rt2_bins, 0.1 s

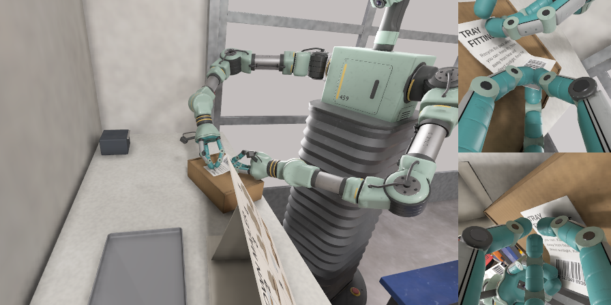R 542 -228 100, 13 63 -76, -93 -20 -32, 7, tips 0 -12 147, 10 6 147, -10 6 146. L 466 -194 108, 24 -94 -24, -20 -29 94, 0, tips 0 5 147, 7 -4 147, -7 -6 146. Base. Camera 1003 422 549, -57 -69 -44, -80 60 8

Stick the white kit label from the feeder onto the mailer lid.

0 128 128 125 128 128 128 241 128 128 128 128 128 128 128 128 128 128 128 128 128 128 128 254 128 128 128 128 128 128 128 128 128 128 128 128
